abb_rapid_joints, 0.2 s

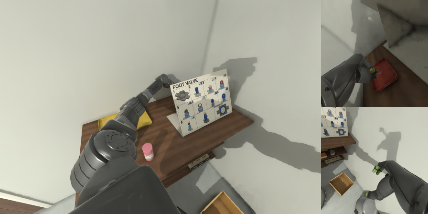R joints 108 60 -45 116 97 -111 44, 351 -257 1236, 0 0 -100, 97 25 0, 62, tips 15 8 124, 24 85 125, 6 86 125, -10 40 66, -21 39 60. L joints 48 56 -19 51 89 -55 -47, 594 567 895, 28 -7 -96, -93 24 -29, 0, tips 8 -45 124, 18 -44 123, 6 -44 65, -10 -43 57, -21 -41 52. Torso joints 275. Base. Head 55 38. Camera 69 72 1375, 42 65 -64, 82 -57 -5
T_ROB_R: MoveAbsJ [107.9,59.7,-45.2,116.3,97.4,-111.1,43.6], vmax, fine, tool0;
T_ROB_R: g_MoveTo 62.2;
T_ROB_R: Set_thumb [14.8,7.8,124.5];
T_ROB_R: Set_index [24.1,84.6,125.0];
T_ROB_R: Set_middle [6.0,85.6,125.3];
T_ROB_R: Set_ring [-9.8,40.4,66.3];
T_ROB_R: Set_little [-21.0,39.0,59.6];
T_ROB_L: MoveAbsJ [47.9,55.7,-19.4,50.5,88.9,-54.7,-46.9], vmax, fine, tool0;
T_ROB_L: g_MoveTo 0.0;
T_ROB_L: Set_thumb [7.5,-45.1,123.6];
T_ROB_L: Set_index [17.9,-43.7,123.0];
T_ROB_L: Set_middle [6.3,-44.2,65.0];
T_ROB_L: Set_ring [-10.0,-42.7,57.4];
T_ROB_L: Set_little [-21.3,-40.7,52.2];
Set_torso [274.8];
Set_base [0.0,0.0,0.0];
Set_head [55.0,38.0];

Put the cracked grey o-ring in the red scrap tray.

T_ROB_R: g_MoveTo 62.9;
T_ROB_R: Set_thumb [15.2,7.1,124.4];
T_ROB_R: Set_index [24.1,84.8,125.0];
T_ROB_R: Set_middle [6.0,85.7,125.3];
T_ROB_R: Set_ring [-9.9,40.4,65.5];
T_ROB_R: Set_little [-20.8,38.9,59.7];
T_ROB_L: MoveAbsJ [47.3,54.8,-19.2,49.3,89.1,-53.7,-48.4], vmax, fine, tool0;
T_ROB_L: Set_thumb [13.7,-50.7,122.5];
T_ROB_L: Set_index [17.9,-42.1,122.6];
T_ROB_L: Set_middle [6.3,-44.1,64.6];
T_ROB_L: Set_ring [-10.2,-42.3,57.6];
T_ROB_L: Set_little [-21.0,-40.8,52.2];
Set_base [-0.2,-0.2,0.0];
